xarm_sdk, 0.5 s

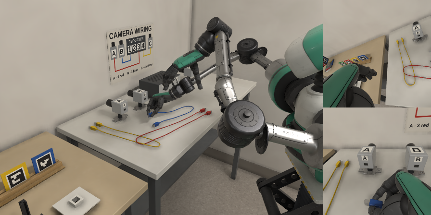R 644 -330 52, 41 49 -77, 78 -62 2, 3, tips 16 33 124, 16 59 125, 7 44 66, -10 42 59, -21 41 53. L 491 -81 296, 0 0 -100, -100 0 0, 96, tips 15 12 123, 21 -106 124, 4 -106 125, -13 -107 122, -28 -104 102. Base. Camera 486 762 612, 9 -90 -43, -100 -10 0
right.set_servo_cartesian([643.8, -330.3, 52.2, 178.9, -39.9, 52.0])
right.set_gripper_position(26)
right.move_thumb(15.8, 33.2, 123.9)
right.move_index(16.2, 58.6, 125.3)
right.move_middle(6.6, 43.6, 65.9)
right.move_ring(-9.6, 41.6, 58.6)
right.move_little(-21.5, 40.7, 53.1)
left.set_servo_cartesian([490.8, -81.5, 295.6, 179.9, 0.0, -90.0])
left.set_gripper_position(850)
left.move_thumb(15.0, 12.0, 123.1)
left.move_index(21.1, -105.7, 124.2)
left.move_middle(4.0, -106.2, 125.3)
left.move_ring(-12.6, -106.9, 121.5)
left.move_little(-28.1, -104.4, 102.2)
base.move(0.0, 0.0, 0.0)

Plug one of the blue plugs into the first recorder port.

right.set_servo_cartesian([620.4, -384.7, 63.6, 199.3, -47.9, 26.8])
right.set_gripper_position(0)
right.move_thumb(16.9, 39.1, 122.9)
right.move_index(16.2, 52.6, 123.3)
right.move_middle(6.6, 44.6, 65.9)
right.move_ring(-9.8, 41.1, 59.3)
right.move_little(-21.2, 40.7, 53.1)
base.move(0.1, 0.0, 0.0)
